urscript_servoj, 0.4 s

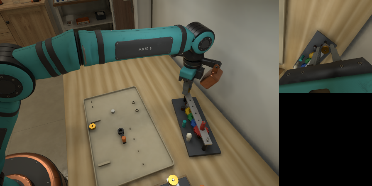R joints -9 31 66 0 84 53, 945 141 883, 0 0 -100, 70 72 0, 31. Camera 673 -363 1381, 10 72 -69, 98 -18 -4
servoj([-0.1581, 0.5357, 1.1452, -0.0012, 1.4600, 0.9278])
rq_move(183)

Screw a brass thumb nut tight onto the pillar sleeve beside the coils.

servoj([-0.1575, 0.5343, 1.1464, -0.0009, 1.4577, -0.1209])
